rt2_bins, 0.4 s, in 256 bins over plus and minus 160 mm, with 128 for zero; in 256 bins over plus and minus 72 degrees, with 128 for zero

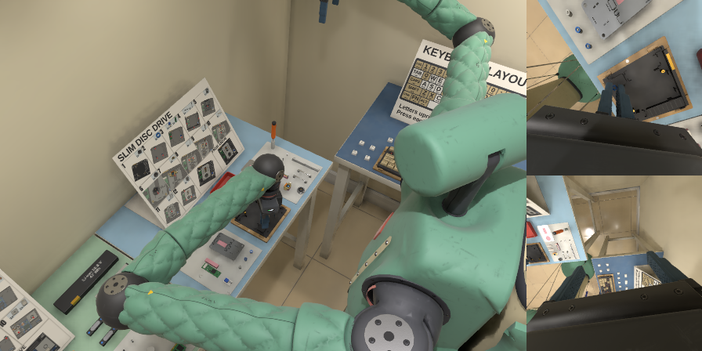R 543 -719 1225, 0 0 -100, 0 -100 0, 110. L 482 -121 849, -5 21 -98, 61 -77 -19, 8. Camera 174 535 1978, 27 -57 -78, -90 -44 0

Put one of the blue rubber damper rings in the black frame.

0 128 129 128 128 128 128 0 127 117 121 130 129 128 235
